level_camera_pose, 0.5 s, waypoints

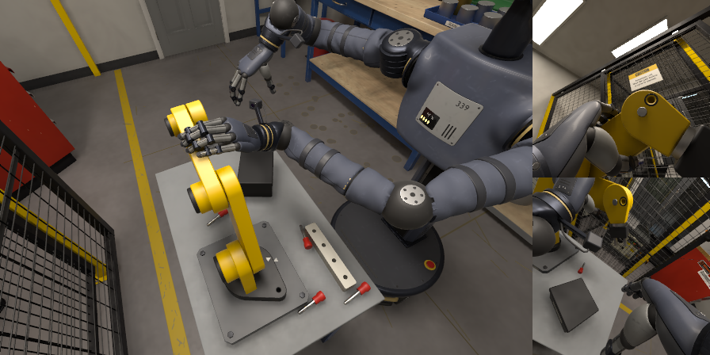R -50 441 681, 0 100 0, -90 0 -44, 96, tips 15 -12 123, 21 106 124, 4 106 125, -13 107 122, -28 104 102. L -163 365 387, -91 19 -37, 3 92 39, 69, tips 17 -6 124, 22 -90 126, 5 -91 126, -12 -90 121, -27 -89 109. Camera 726, -3 77 64, 100 4 0
R487610420500600500410500456096t500500500i500500500m500500500r500500500l500500500 L459591347409519463503592539069t500500500i500500500m500500500r500500500l500500500

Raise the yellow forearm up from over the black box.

R488610420500600500410500456096 L466583333408518466495582557054t499455490i499519500m500511499r500507500l500501500
